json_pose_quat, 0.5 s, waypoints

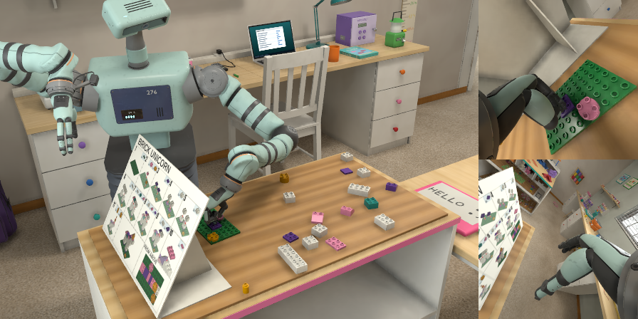R 515 -153 332, 3 0 -100, 100 0 3, 81, tips 13 -10 103, 18 89 104, 3 89 105. L 484 181 27, 0 -1 -100, -41 91 0, 0, tips 17 -37 68, 15 -34 102, 5 -37 62. Base. Camera 1622 111 797, -89 12 -45, 15 99 -4
{"right": {"position": [0.515, -0.153, 0.332], "rotation": [0.009, 0.708, 0.706, 0.010], "gripper": 0.081, "thumb": [0.013, -0.010, 0.103], "index": [0.018, 0.089, 0.104], "middle": [0.003, 0.089, 0.105]}, "left": {"position": [0.484, 0.181, 0.027], "rotation": [0.001, 0.211, -0.978, 0.003], "gripper": 0.000, "thumb": [0.017, -0.037, 0.068], "index": [0.015, -0.034, 0.102], "middle": [0.005, -0.037, 0.062]}, "base": [0.000, 0.000, 0.000]}

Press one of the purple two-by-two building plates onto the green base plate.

{"right": {"position": [0.516, -0.152, 0.332], "rotation": [0.010, 0.708, 0.706, 0.010]}, "left": {"position": [0.483, 0.183, 0.051], "rotation": [0.002, 0.210, -0.978, 0.001], "index": [0.014, -0.041, 0.105], "middle": [0.006, -0.037, 0.063]}}
